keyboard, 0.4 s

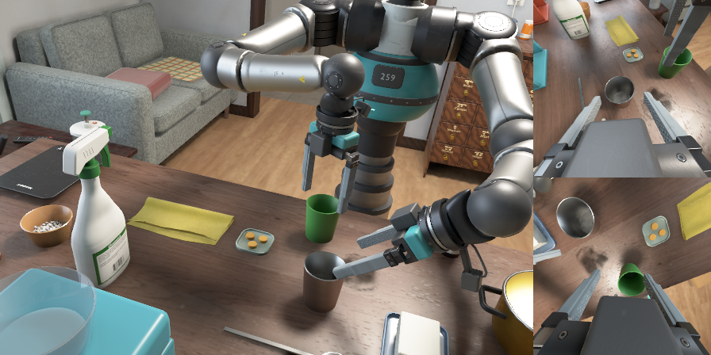R 134 430 665, 0 100 1, -65 0 76, 80. L 166 443 513, -59 71 39, 56 1 83, 80. Camera 1292, 3 51 86, 100 -6 0

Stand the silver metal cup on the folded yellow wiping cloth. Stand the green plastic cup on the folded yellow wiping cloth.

R> d11 f17 w43 L> a20 f26 w6
